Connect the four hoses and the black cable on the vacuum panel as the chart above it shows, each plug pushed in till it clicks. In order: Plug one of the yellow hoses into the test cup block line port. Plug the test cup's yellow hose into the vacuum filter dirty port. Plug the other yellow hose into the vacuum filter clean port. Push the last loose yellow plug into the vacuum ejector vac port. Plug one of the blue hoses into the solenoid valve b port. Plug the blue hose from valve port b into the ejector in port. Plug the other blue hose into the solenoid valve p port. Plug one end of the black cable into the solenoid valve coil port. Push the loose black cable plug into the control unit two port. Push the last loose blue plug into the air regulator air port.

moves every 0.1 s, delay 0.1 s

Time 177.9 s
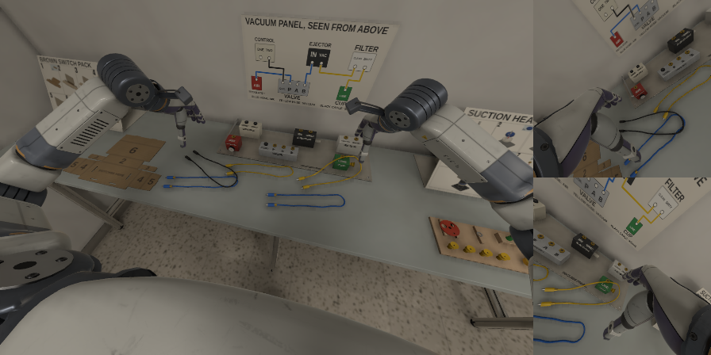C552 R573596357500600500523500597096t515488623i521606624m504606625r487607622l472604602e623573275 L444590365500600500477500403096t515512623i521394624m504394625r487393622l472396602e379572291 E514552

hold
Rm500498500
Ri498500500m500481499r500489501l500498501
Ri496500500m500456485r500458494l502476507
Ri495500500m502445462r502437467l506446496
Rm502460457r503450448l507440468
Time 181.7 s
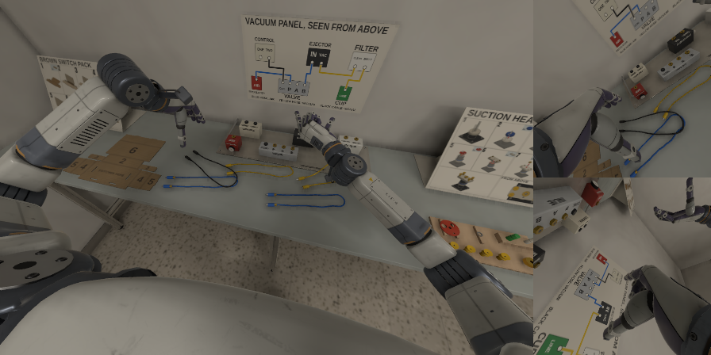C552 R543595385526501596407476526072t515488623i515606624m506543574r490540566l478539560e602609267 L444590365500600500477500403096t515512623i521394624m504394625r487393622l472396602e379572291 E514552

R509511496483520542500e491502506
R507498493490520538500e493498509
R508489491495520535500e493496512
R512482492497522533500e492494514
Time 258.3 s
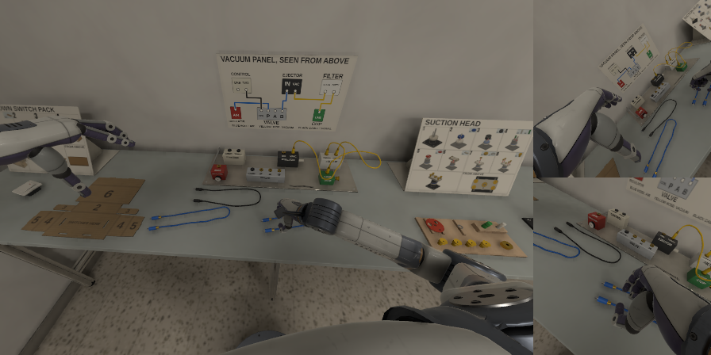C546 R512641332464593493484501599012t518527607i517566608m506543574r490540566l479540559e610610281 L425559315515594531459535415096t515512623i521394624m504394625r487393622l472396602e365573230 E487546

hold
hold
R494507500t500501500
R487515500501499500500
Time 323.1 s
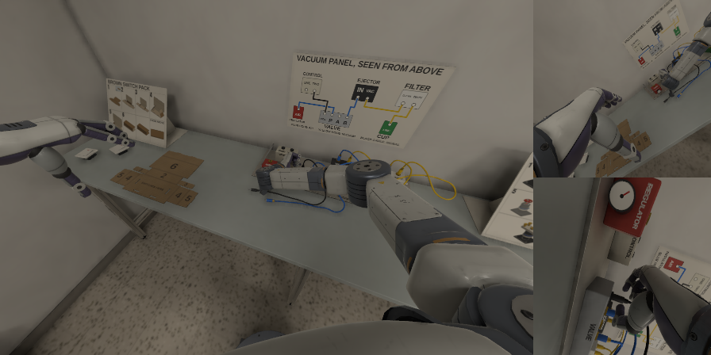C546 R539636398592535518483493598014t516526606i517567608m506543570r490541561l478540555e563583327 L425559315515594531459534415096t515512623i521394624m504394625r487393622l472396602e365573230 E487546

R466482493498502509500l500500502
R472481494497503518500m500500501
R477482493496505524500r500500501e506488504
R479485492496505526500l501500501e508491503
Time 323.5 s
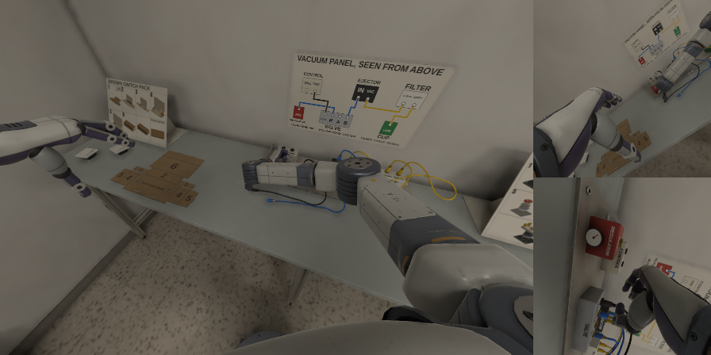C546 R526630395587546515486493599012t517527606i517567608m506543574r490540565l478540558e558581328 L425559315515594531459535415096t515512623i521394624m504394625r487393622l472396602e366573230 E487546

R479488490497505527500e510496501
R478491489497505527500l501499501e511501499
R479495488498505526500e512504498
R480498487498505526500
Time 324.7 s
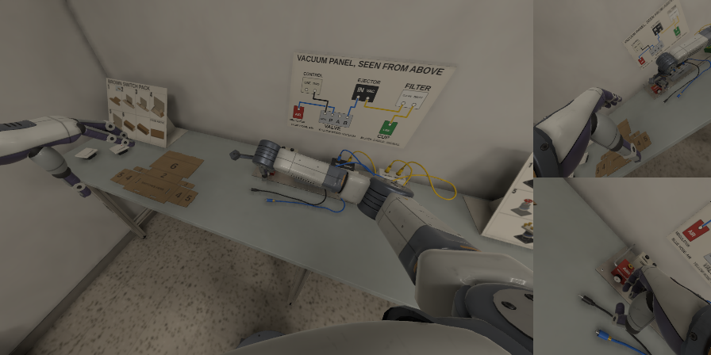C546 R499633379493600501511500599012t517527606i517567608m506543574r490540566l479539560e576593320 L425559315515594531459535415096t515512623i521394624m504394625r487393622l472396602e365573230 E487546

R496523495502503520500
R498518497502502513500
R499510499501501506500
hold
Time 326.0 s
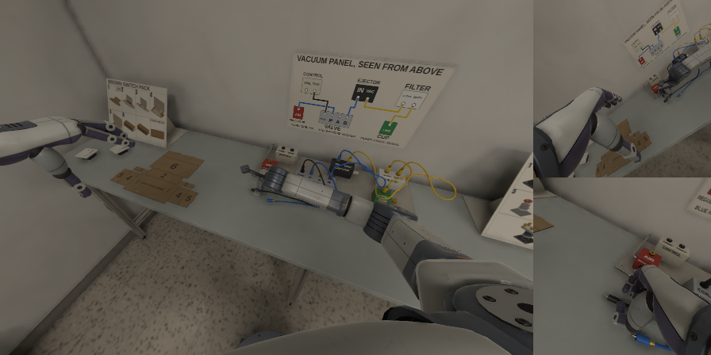C546 R490651379463593504512500599010t517529606i518565608m506543574r490540566l479539560e578605311 L425559315515594531459534415096t515512623i521394624m504394625r487393622l472396602e366573230 E487546

R497511500
R499507500
R500503500
hold
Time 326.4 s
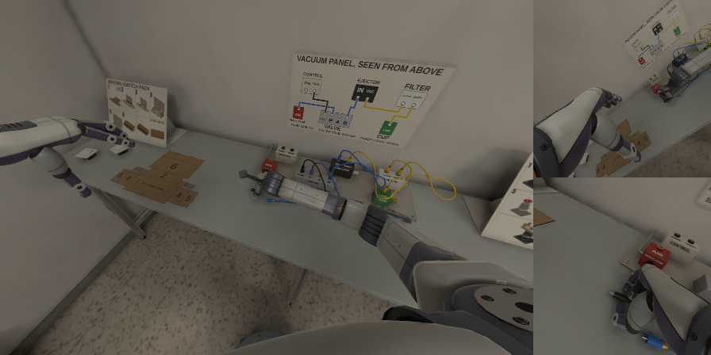C546 R489654379463593505512500599011t517529606i518566608m506543575r490540566l479539560e577606311 L425559315515594531459535415096t515512623i521394624m504394625r487393622l472396602e365573230 E487546

Rt500505500i500495500
hold
Ri501495500
Ri501495500
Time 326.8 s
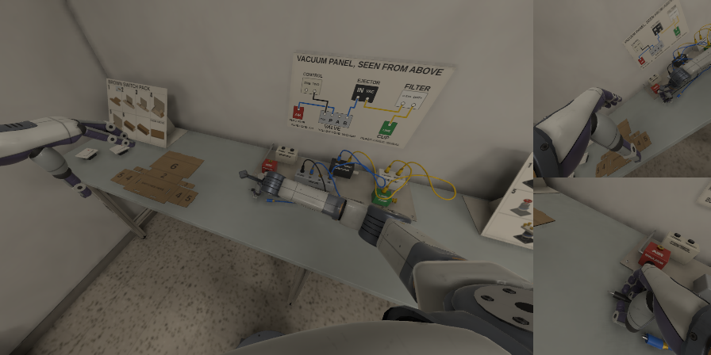C546 R489654379463593505512500599004t518533606i518561607m506543574r490540566l479539560e577606311 L425559315515594531459535415096t515512623i521394624m504394625r487393622l472396602e365573230 E487546

hold
Rt499501500i500495500
Rt500501499i500497499m500500499l500500499
Rt501508496i502492495m500500497r500500497l500500497
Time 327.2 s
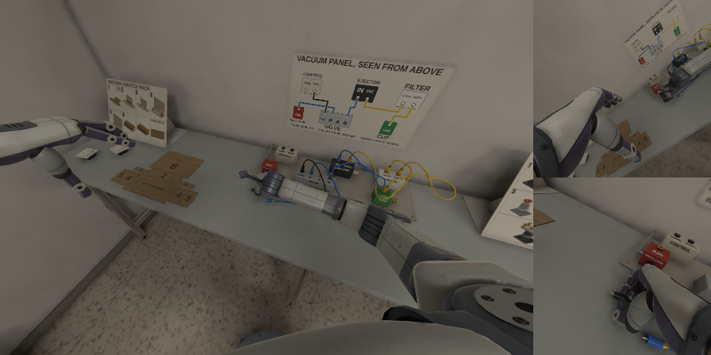C546 R489654379463593505512500599002t518533606i518558608m506543574r490540566l479539560e577606311 L425559315515594531459535415096t515512623i521394624m504394625r487393622l472396602e365573230 E487546

Rt502515492i503487491l501500497
Rt502516491i503486491m500500497r500500497
Rt502517491i503485491m500500497r500500497l501501497
Rt501513494i502488494m500500497r500500497
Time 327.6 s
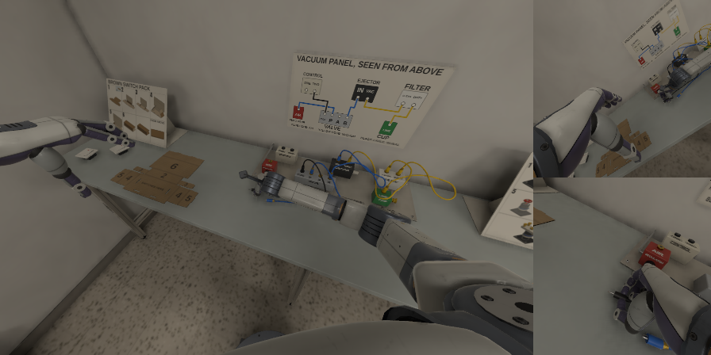C546 R489655379463593505512500599000t518535605i519557606m507543570r490540562l479539556e577607311 L425559315515594531459535415096t515512623i521394624m504394625r487393622l472396602e365573230 E487546

Rm500500497r500500497l500500498
Rt501515492i502486492m500500497r500500497l500500498
Rt502517491i499484490m500500497l500500498
Rm500500497r500501498l500501498
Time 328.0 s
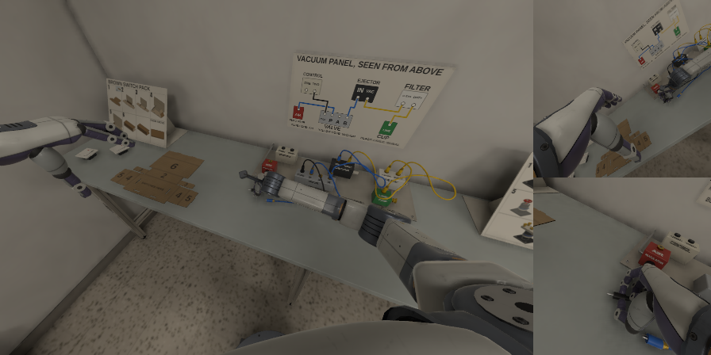C546 R489655379463593505512500599000t517535605i520556607m507544566r490540559l479540553e577606311 L425559315515594531459535415096t515512623i521394624m504394625r487393622l472396602e365573230 E487546

Rm500500497r500501498l500501498
R501498500m500501498
R501493500e503495504
R500487501t503515492i502486492m500501499r499501499l500501499
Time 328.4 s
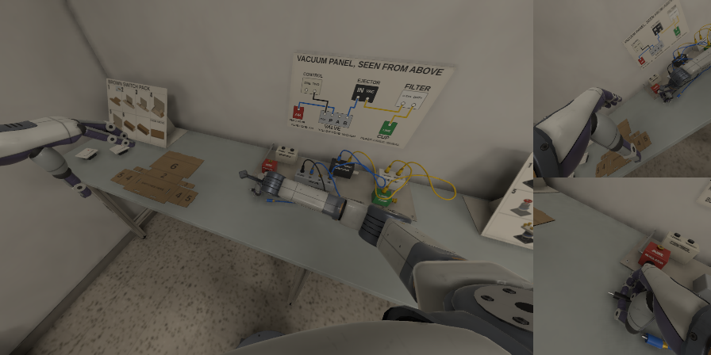C546 R489654379463593504512500599000t517535605i519556607m507544564r491541557l478541551e577606311 L425559315515594531459535415096t515512623i521394624m504394625r487393622l472396602e365573230 E487546

R500484501t502510495i501490495m500501498
R500483500t502507497i500493497
R500483500r500502499
R499488500
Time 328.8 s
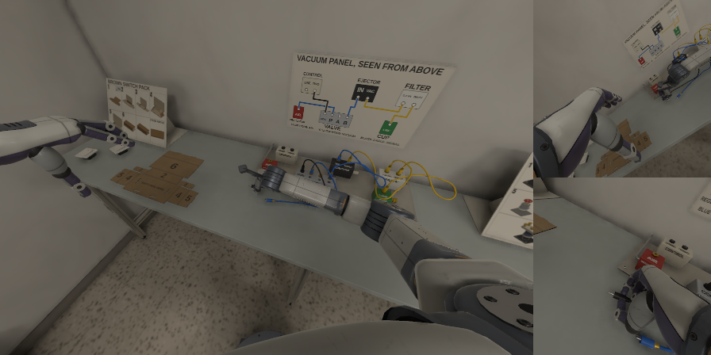C546 R489647379463593505512500599001t518535606i518557608m507545562r490541556l478542551e578604313 L425559315515594531459535415096t515512623i521394624m504394625r487393622l472396602e365573230 E487546

Rm500500501
hold
hold
R501491502500497495500t502510495i502491495
R503481506499495488500t502511494i502490494
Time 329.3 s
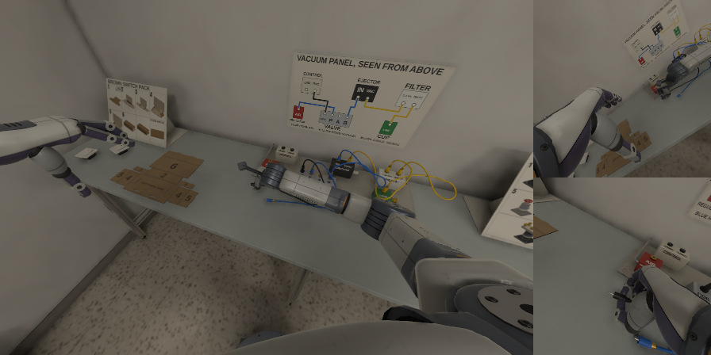C546 R489645379463593505512500599001t518535606i518557608m506545562r490543555l478542551e578603313 L425559315515594531459534415096t515512623i521394624m504394625r487393622l472396602e365573230 E487546

R506472511499492482500t502514493i503488493
R509469515499490479500
R512469519500489477500t501512494i502489494e488466522
R514472521502489476500
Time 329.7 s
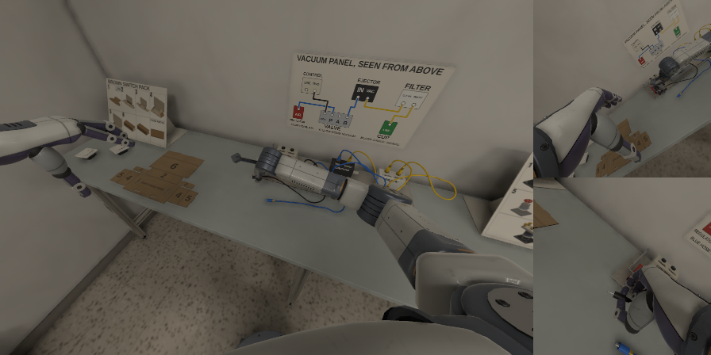C546 R493634384488599501500499600001t518535606i518557608m507545563r490543555l478542551e573591322 L425559315515594531459534415096t515512623i521394624m504394625r487393622l472396602e365573230 E487546

R517475523503489476500
R518479524503490477500
R519482525504490477500
R519485526506489477500t502513493i503487493
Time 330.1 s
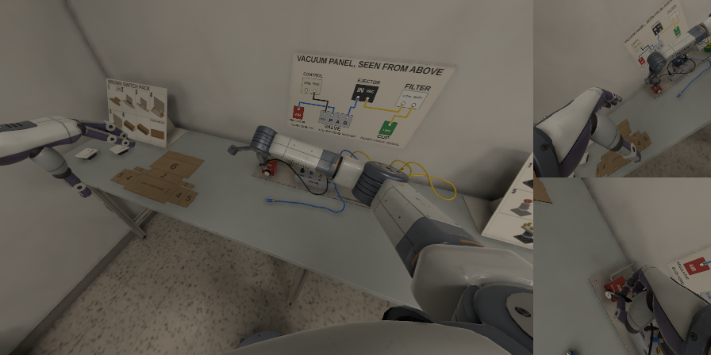C546 R500625392517598505485497599001t518535606i518557608m507545563r490543555l478542551e569582327 L425559315515594531459534415096t515512623i521394624m504394625r487393622l472396602e365573230 E487546

R520488526507489478500
R522490526507489478500
R523493527508489478500t502515492i503485491e499487504
R523496527510489479500t503518490i504483489e501490503
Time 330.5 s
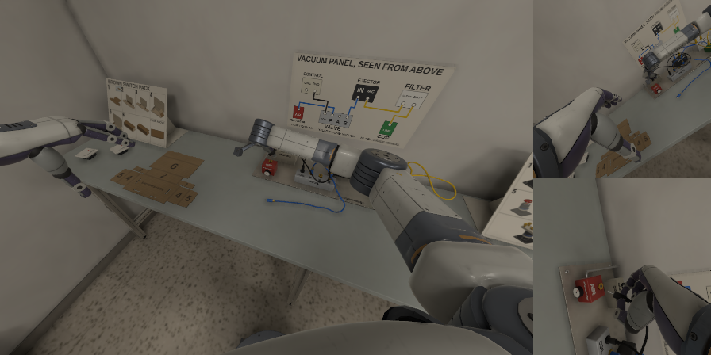C546 R511619406549584521467496594001t518535606i518556608m507545563r490543555l478542551e567574330 L425559315515594531459534415096t515512623i521394624m504394625r487393622l472396602e365573230 E487546

R523498527511490479500t502520488i504481487e503493501
R524501526511490480500t503522486i505480485
R525505527512489480500i505480486
R525509526513489481500i505480485
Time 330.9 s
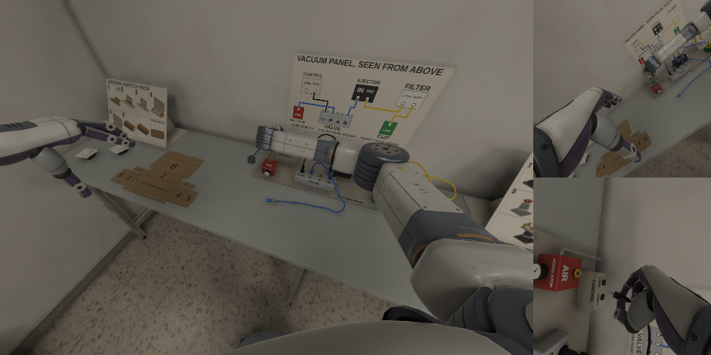C546 R520618416565565539453494588000t518535606i519556608m506545563r490543555l478542551e567572330 L425559315515594531459535415096t515512623i521394624m504394625r487393622l472396602e365573230 E487546

R525514525514489481500t503524484i505478483
R523518523514489483500
R517519517509493489500
R512517511504497495500
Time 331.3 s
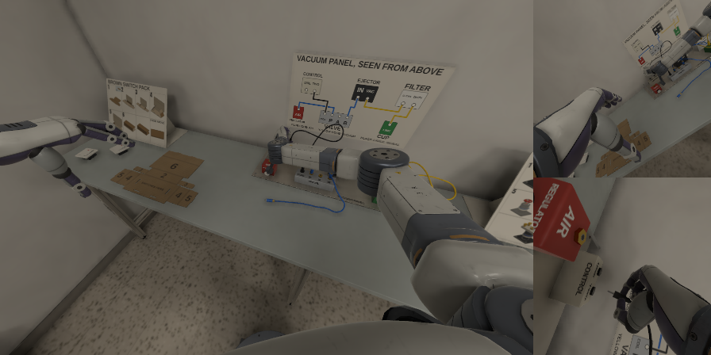C546 R530622428571537559439492579000t518536606i519556608m506545563r490543555l478542551e569576329 L425559315515594531459535415096t515512623i521394624m504394625r487393622l472396602e365573230 E487546

R505510505t503522486i505479485
Rt502518489i504482488m500500499
Rt502514492i503486491m500501498r500501499l500501499
Rt501511494i502489493m500500499
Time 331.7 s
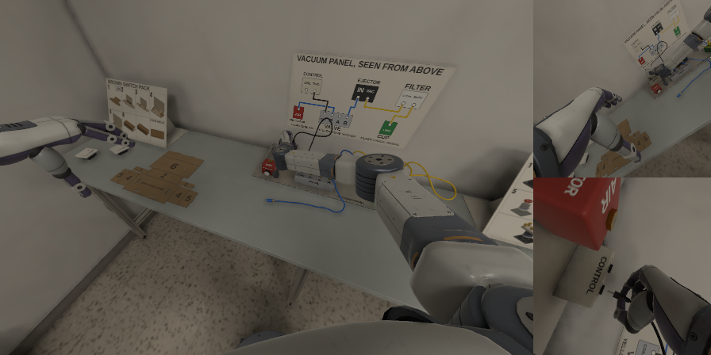C546 R533626431571532563436492577000t518536606i519556608m507545562r490543555l478542550e568579328 L425559315515594531459535415096t515512623i521394624m504394625r487393622l472396602e365573230 E487546

hold
Rm500499501l500499501
hold
hold
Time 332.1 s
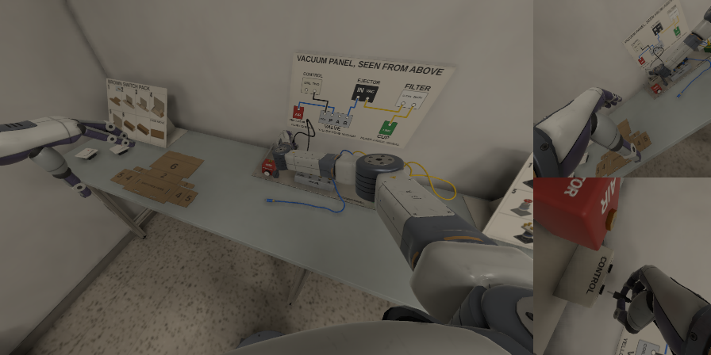C546 R533626431571532563436492577001t518535606i519556608m507545561r490544555l478543550e568579328 L425559315515594531459535415096t515512623i521394624m504394625r487393622l472396602e365573230 E487546

Rr500500501
hold
hold
hold
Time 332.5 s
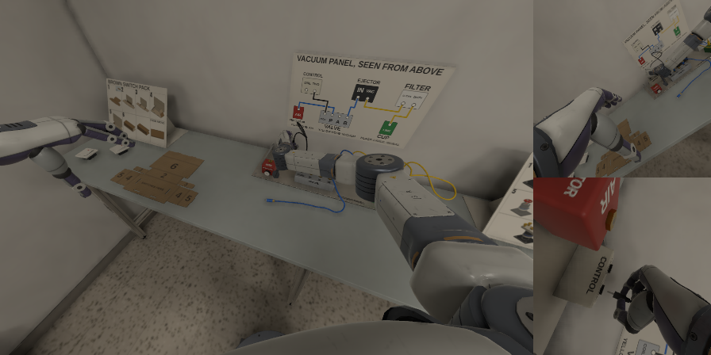C546 R533626431571532563436492577000t518535606i519556608m507545562r490544555l478542551e568579328 L425559315515594531459535415096t515512623i521394624m504394625r487393622l472396602e365573230 E487546

R500502501499500500500
R501504501499500499500
R500505501499500499500
R500506500
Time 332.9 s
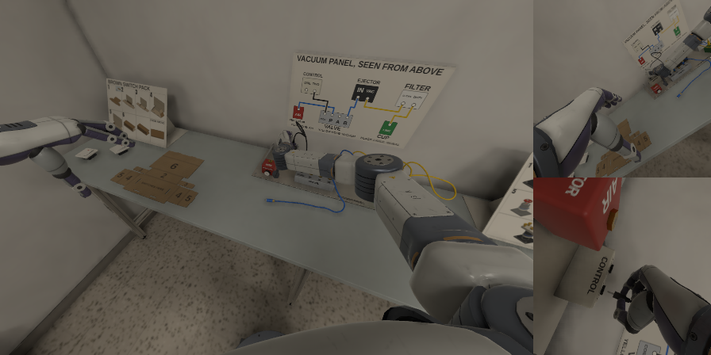C546 R533627431572532562436493577000t518535606i519556608m507545562r490544556l478542551e567579328 L425559315515594531459534415096t515512623i521394624m504394625r487393622l472396602e365573230 E487546

R500506500
R501506500
R500507500t502513494i503487493m500500501l501500500
R500509500t502515492i503485491
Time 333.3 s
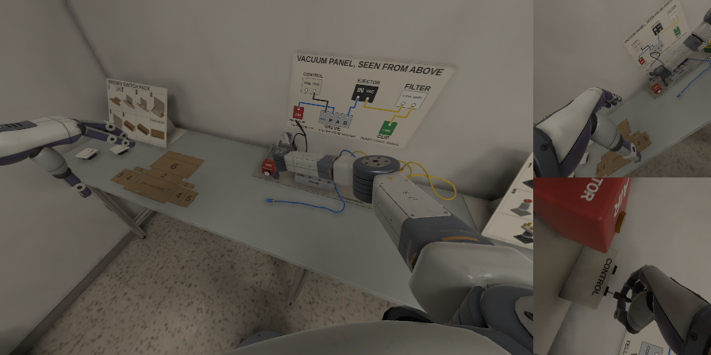C546 R533628432572532562436493577000t517535606i518557608m507545562r490544556l478542551e567580328 L425559315515594531459535415096t515512623i521394624m504394625r487393622l472396602e365573231 E487546

Rt503517490i504483489
Rt504519489i504481487
Rt505521487i505479485
Rt505524485i506478483
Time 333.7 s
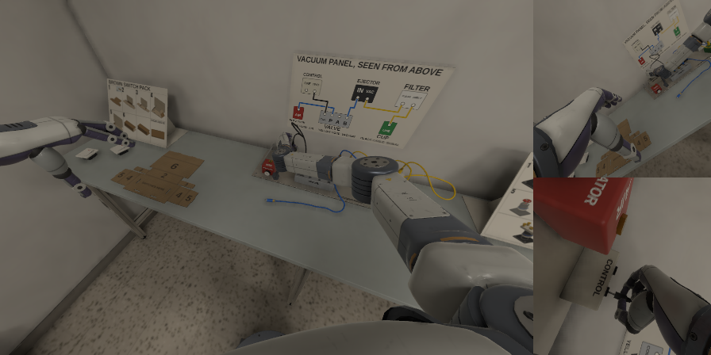C546 R533629432572532562436493577000t517535606i519556608m507545563r490544556l478542551e566581329 L425559315515594531459535416096t515512623i521394624m504394625r487393622l472396602e366573231 E487546

Ri505478483
hold
hold
hold
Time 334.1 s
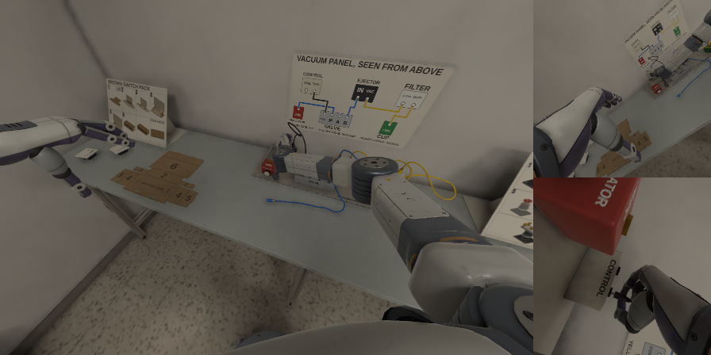C546 R533630431572532562436494577000t518536606i519556608m507545563r490544556l478542551e566581328 L425559315515594531459535415096t515512623i521394624m504394625r487393622l472396602e365573231 E487546

R500503501
R500506501499500500500
R500509501498500500500
R500512501
